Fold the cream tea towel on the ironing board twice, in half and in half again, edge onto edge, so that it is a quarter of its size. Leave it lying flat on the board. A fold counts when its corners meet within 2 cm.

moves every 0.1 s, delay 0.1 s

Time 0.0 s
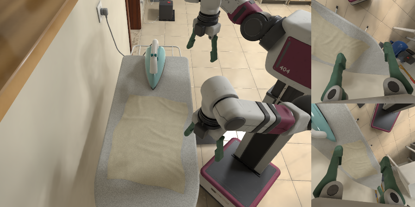C549 R543625421500600500567500426100e545576480 L534644333500600500567500426100e592605332

hold
R499500499500501500500
R494499497498503501500
R486498493495508502500
R476497489493514502500
R466496487490520502500
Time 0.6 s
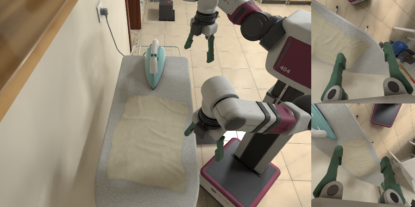C549 R538625419498600495561497420100e543578480 L534644333500600500567500426100e592605332

R458495486488525503500
R450496486486530502500e487525498
R443498489485535500500
R438502493484539498500
R435508498485542495500
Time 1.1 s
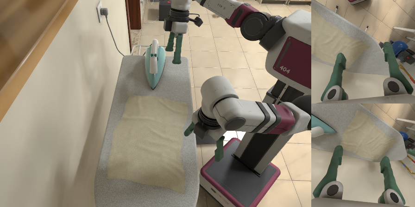C549 R511623413488596474510475404100e539588480 L534644333500600500567500426100e592605332

R436515503486544492500
R439525508487545489500
R444534513489545487500
R453543515492544485500
R464550516495542484500
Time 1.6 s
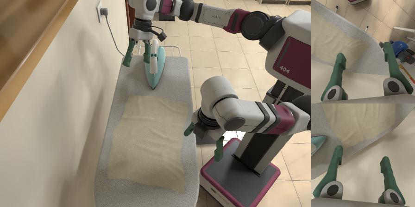C549 R479636417482592465431462438100e531607473 L534644333500600500567500426100e592605332

R475554515497539483500
R484555513499534483500
R492552510501530484500
R499547507502525486500
R504539506502520488500
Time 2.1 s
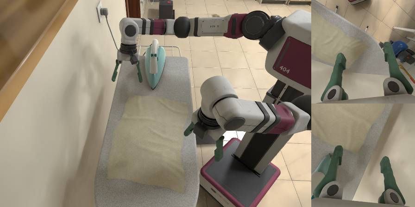C549 R468665425491595471401490497100e528621463 L534644333500600500567500426100e592605332

R505529504502515491500
R504519503502509494500
R503509501502504497500
hold
R501500500500500500500
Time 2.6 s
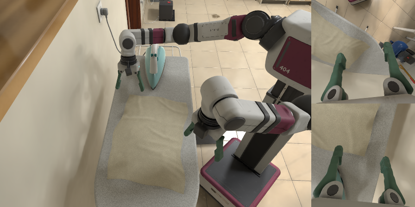C549 R470677426498597475401503517100e528627458 L534644333500600500567500426100e592605332

hold
R500500500
R500502500500500500460
R500508499500500500460
R500511499500500500460
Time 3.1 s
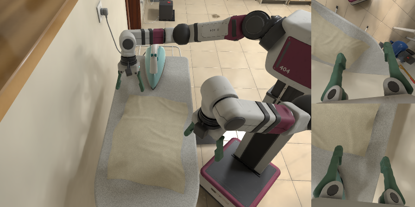C549 R470678426498597474401503517100e528627458 L534644333500600500567500426100e592605332

R500508500
R500506501
R500506501
R500505500500500500460
R500505500500500500460
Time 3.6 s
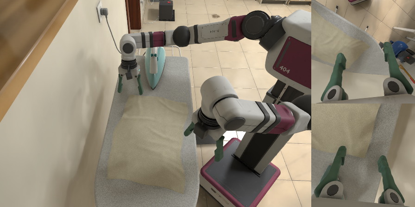C549 R470683426498597474401503517081e528629457 L534644333500600500567500426100e592605332

R500504500500500500460
R500504500500500500460
hold
R501501500
R501501500
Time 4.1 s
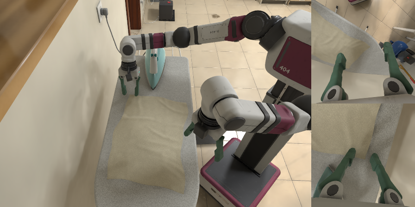C549 R470685426499597474401503517036e528629456 L534644333500600500567500426100e592605332

hold
R501500500500500500472
R504500500
R507500499
R509500499
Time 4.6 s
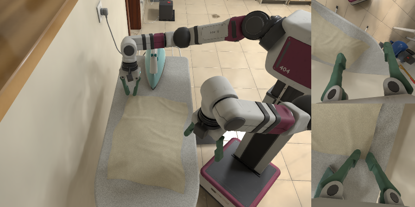C549 R471685426498597474401503517012e529630457 L534645333500600500567500426100e592605332

R507499499
hold
R501501500500500500500
hold
hold
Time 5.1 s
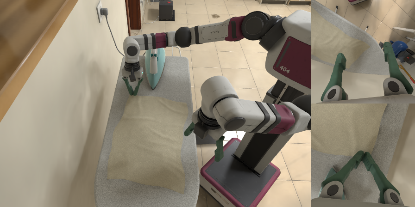C549 R474685426498597474401503517000e531631460 L534644333500600500567500426100e592605332

hold
R496500499500500500528
R493500498500501500500
R493501498
R494501499
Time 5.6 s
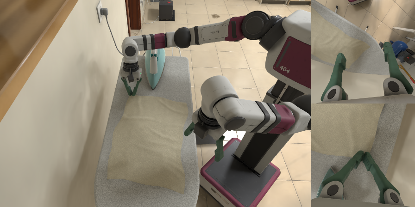C549 R472686426498597474402503518002e530631458 L534644333500600500567500426100e592605332

hold
hold
hold
hold
hold
hold
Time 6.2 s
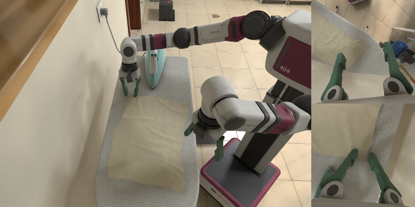C549 R470686425498597474402503518028e529630456 L534644333500600500567500426100e592605332

R500502500
R500505500
R500505500
R500503500
R500502500
hold
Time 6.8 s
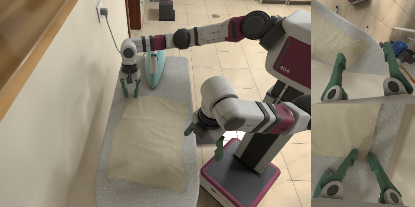C549 R470688425498597474402503518028e529631455 L534644333500600500567500426100e592605332

R501501500
hold
hold
R500500500
R502500500501500500472
R505500499
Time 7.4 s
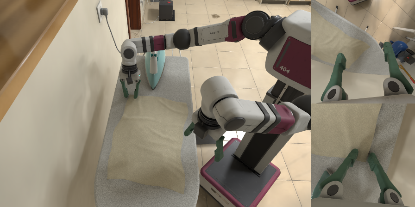C549 R470688425498597474402503518028e529631455 L534644333500600500567500426100e592605332

R507500499
R508499499
R507499499
hold
hold
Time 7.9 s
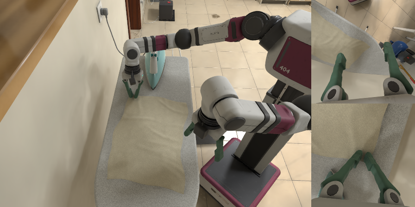C549 R474688425498597475402502518002e531633459 L534644333500600500567500426100e592605332

hold
R498498500499500500528
R496495501
R493495502
R492498501
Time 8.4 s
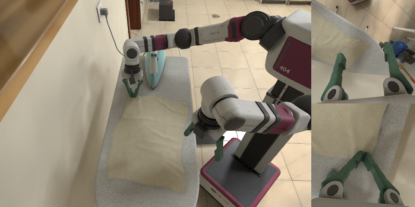C549 R473687425498597474402503518000e530632458 L534644333500600500567500426100e592605332

R494500501
R496501500
R498503500
R499505500
R500504500
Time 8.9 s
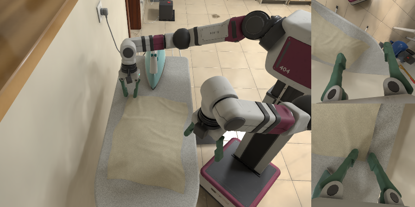C549 R470687426498597474402503518028e528631455 L534645333500600500567500426100e592605332

R501503500
hold
hold
R500500500
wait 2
R500501500
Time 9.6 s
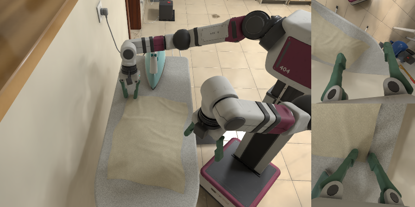C549 R470689426498597474402503518028e528631455 L534644333500600500567500426100e592605332

R500502499
hold
R500501500
R500502500
hold
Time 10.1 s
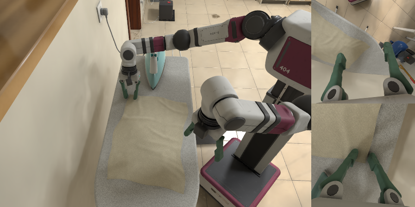C549 R470690425498597474402503518028e528631454 L534644333500600500567500426100e592605332

hold
R500502500
R500503499
R501503499500499500472
R503503499
R506503499500500500500
R509503499
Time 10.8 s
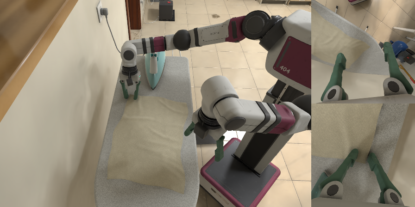C549 R470690425498597474402502517027e529632454 L534644333500600500567500426100e592605332

R510503499
hold
R502502500
hold
hold
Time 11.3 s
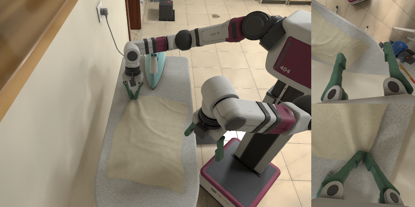C549 R473690425498597474402502517002e531634458 L534644333500600500567500426100e592605332

hold
hold
R506488499 L499496493502499502500
R513475498500500499500 L498491485503497504500
R520468497500499499500 L499487478501496505500
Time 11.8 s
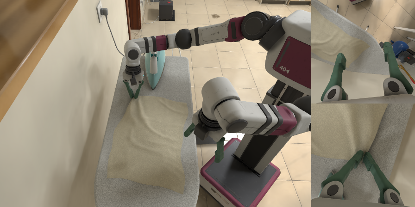C549 R475687424498597475402502518002e531633459 L533643331498600502568503427100e593604331

R526465495 L500485474499496506500
R533468494500499499500 L500484473498495507500
R537473494 L499484473498495507500
R539480494 L499484472498495507500
R542487493499499498500 L500483472498495507500
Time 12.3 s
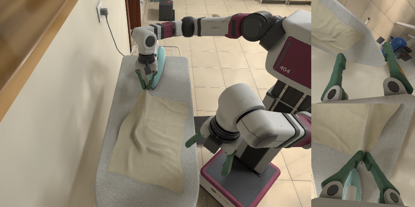C549 R491671421498597475401502517002e536626473 L533635316486599500574510433100e596602323

R543499493 L502484474498496507500
R542511493499499499500 L503484476498496507500
R541518493498499500500 L503485477498496506500
R539519493 L502486479498497505500
R533518494498500500500 L502489483499498504500
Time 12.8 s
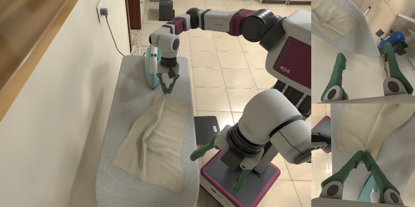C549 R514674417498596474401502515002e542622483 L534626302474597495577517439100e600600315

R527516496498500501500 L502492488499498503500
R523515496 L501493490499498503500
R521515496498500501500 L502494491
R519515497498500501500 L502495492500499502500
R517512498499500501500 L501495494499499502500
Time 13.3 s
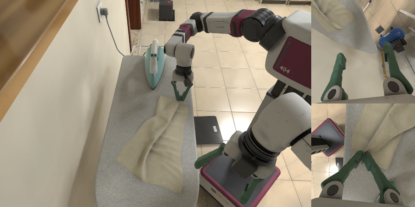C549 R528683414496595470401501515002e549628487 L535622296470595493578521441100e603598312

R510507499 L501497497499499501500
hold
R500500500
hold
hold
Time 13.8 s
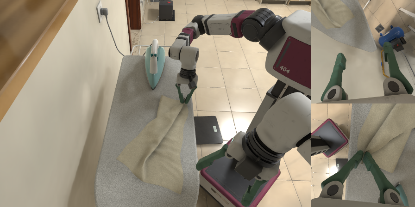C549 R532686414496595470401500515002e552632487 L535621295468594492578521441100e604598311

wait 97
R500500500500500500524
hold
hold
hold
hold
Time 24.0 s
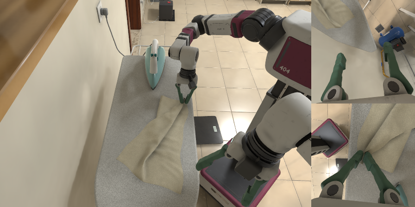C549 R531686414496595470401500515005e552632487 L535621295468594492578521441100e604598311

hold
hold
hold
R502500500
R510501499
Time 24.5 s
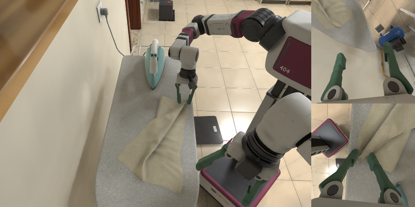C549 R532686414496595470401500515026e552632487 L535621295468594492578521441100e604598311

R516498498
R512485496499500500500
R501474492498501501503
R483478481497503501500
R468486470494505501506
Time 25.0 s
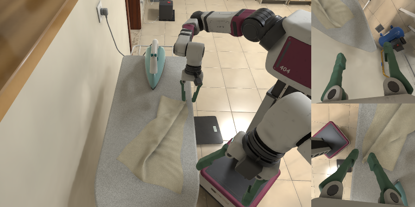C549 R535679411494595468401499516026e549628488 L535621295468594492578521441100e604598311

R462491465493506501500
R461492465493506502503
R462492464493506502500
R462491465493506502503
R462491465493506503500
